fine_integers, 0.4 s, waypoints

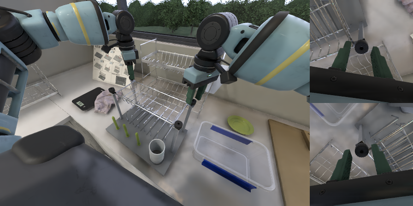R 499 37 1100, 0 0 -100, -83 56 0, 38. L 547 357 1101, 0 0 -100, 68 73 0, 38. Base. Head 26 43. Camera 172 37 1352, 65 33 -68, 45 -90 0
49921,3723,110026,-14803,27700,-19,3821,54688,35718,110068,-11568,-29201,-46,3822,0,0,0,4620,7516

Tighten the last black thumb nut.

49936,3733,109145,-14811,27701,-5,3821,54683,35702,109093,-11519,-29217,-32,3822,-1,-10,1,4625,7516
